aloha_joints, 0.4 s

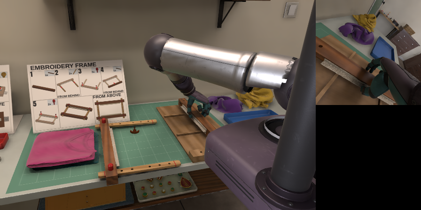R joints -32 87 -62 71 35 52 84, 622 -113 48, 0 0 -100, -11 -99 0, 49, tips 15 15 124, 24 79 125, 6 79 125, -10 40 66, -21 39 60. Torso joints 770. Base. Camera -244 441 538, 85 -35 -40, -37 -93 2
[-0.550, 1.511, -1.075, 1.232, 0.609, 0.916, 1.458, 0.51, 0.015, 0.015, 0.124, 0.024, 0.079, 0.125, 0.006, 0.079, 0.125, -0.010, 0.040, 0.066, -0.021, 0.039, 0.060, 0.770, 0.000, 0.000, 0.000]

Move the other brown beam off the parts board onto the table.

[-0.549, 1.513, -1.075, 1.230, 0.609, 0.916, 1.460, 0.40, 0.015, 0.020, 0.124, 0.024, 0.074, 0.125, 0.006, 0.074, 0.125, -0.010, 0.040, 0.066, -0.022, 0.040, 0.059, 0.770, 0.000, 0.000, 0.000]
